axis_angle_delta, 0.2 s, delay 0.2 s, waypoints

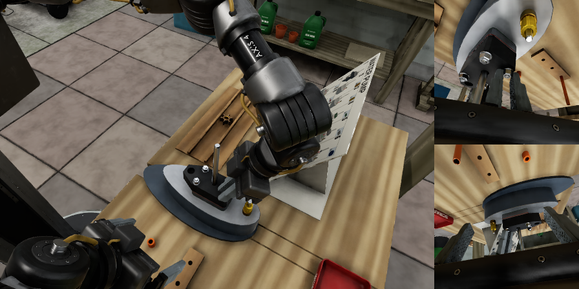R 466 -7 992, 17 56 -81, -96 29 0, 110. L 544 160 947, -44 -16 -88, 34 -94 0, 12. Base. Camera 602 -128 1468, -18 61 -77, 94 34 5

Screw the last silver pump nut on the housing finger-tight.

right position: 0.0 0.1 0.1; rotation: -0.61 -0.69 0.39 0.2
left position: -0.1 0.1 0.1; rotation: -0.01 0.01 -1.00 14.9; gripper: 0.0
base: 0.0 0.0 0.0
